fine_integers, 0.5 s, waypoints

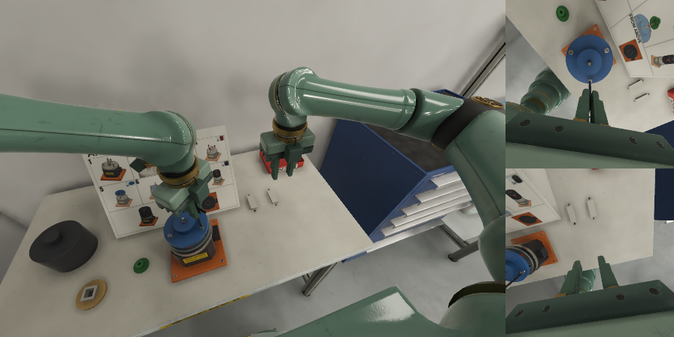R 422 -202 261, 0 0 -100, -2 -100 0, 30. L 390 24 239, 0 0 -100, 70 -72 0, 4. Base. Camera 119 -25 630, 66 -21 -72, -31 -95 0
42188,-20178,26070,31392,-281,24,3047,38999,2440,23943,29087,11768,-11,436,0,0,0

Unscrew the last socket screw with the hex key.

42216,-20189,26038,31392,-281,17,3047,39033,2471,24004,30894,-5321,8,0,9,-22,-1
